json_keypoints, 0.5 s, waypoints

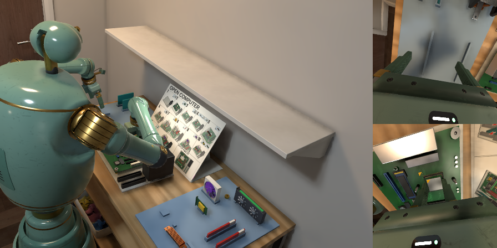R 444 -20 48, 0 0 -100, 96 -28 0, 33. L 468 320 123, 25 -4 -97, -17 -98 0, 110. Base. Camera -404 -942 964, 68 51 -53, 66 -75 11
{"right": {"points": [444.4, -20.0, 167.5, 418.5, -12.1, 47.6, 469.6, -27.1, 47.4]}, "left": {"points": [437.7, 325.0, 239.3, 456.5, 255.8, 123.3, 479.0, 383.5, 123.2]}, "base": [0.0, 0.0, 0.000]}

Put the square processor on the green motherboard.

{"right": {"points": [445.0, -21.0, 165.4, 421.8, -13.9, 45.5, 467.4, -27.2, 45.3]}, "left": {"points": [437.6, 324.9, 239.4, 456.4, 255.6, 123.4, 478.9, 383.3, 123.3]}}
